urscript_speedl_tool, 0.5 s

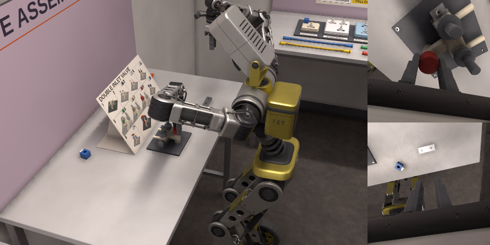R 116 868 1827, 0 100 0, 34 0 94, 22. L -55 1114 1502, 0 100 0, -38 0 92, 33. Base. Camera 1190, -1 58 81, 100 2 0

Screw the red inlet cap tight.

speedl(in_tool([0.000, 0.000, 0.000, 0.00, 0.00, 0.00]), a=5) # right
rq_move(205) # right
speedl(in_tool([0.000, 0.000, 0.001, 0.00, 0.00, 2.10]), a=5) # left
rq_move(252) # left
set_base([0.000, 0.000, 0.000])
